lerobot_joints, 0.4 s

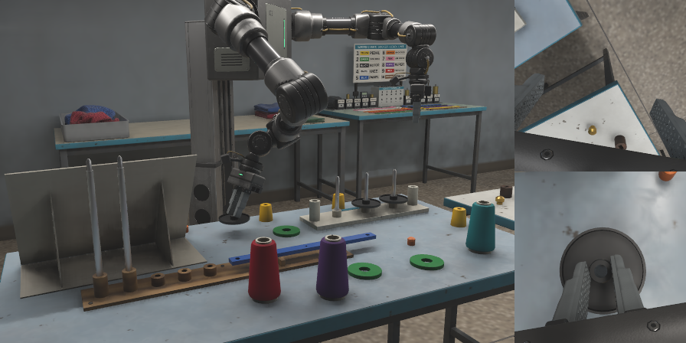R joints 54 29 -136 124 -78 -42 142, 117 -361 65, -25 -37 -89, -83 55 0, 23. L joints 90 31 -102 84 -78 1 144, 573 263 273, 0 0 -100, 0 100 0, 110. Torso joints 885. Camera 649 -1589 485, -34 91 -22, 94 35 -2
{"right_j1.pos": 54.4, "right_j2.pos": 29.5, "right_j3.pos": -135.7, "right_j4.pos": 124.5, "right_j5.pos": -78.0, "right_j6.pos": -41.7, "right_j7.pos": 142.3, "right_grip.pos": 21, "left_j1.pos": 90.3, "left_j2.pos": 30.5, "left_j3.pos": -102.0, "left_j4.pos": 84.2, "left_j5.pos": -78.3, "left_j6.pos": 1.5, "left_j7.pos": 143.9, "left_grip.pos": 100, "t1.pos": 884.8}

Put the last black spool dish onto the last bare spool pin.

{"right_j1.pos": 67.5, "right_j2.pos": 28.2, "right_j3.pos": -136.4, "right_j4.pos": 126.6, "right_j5.pos": -77.7, "right_j6.pos": -32.0, "right_j7.pos": 134.6, "right_grip.pos": 15, "left_j1.pos": 90.4, "left_j2.pos": 30.6, "left_j3.pos": -101.9, "left_j4.pos": 84.5, "left_j5.pos": -78.4, "left_j6.pos": 1.4, "left_j7.pos": 144.1, "left_grip.pos": 100, "t1.pos": 884.4}
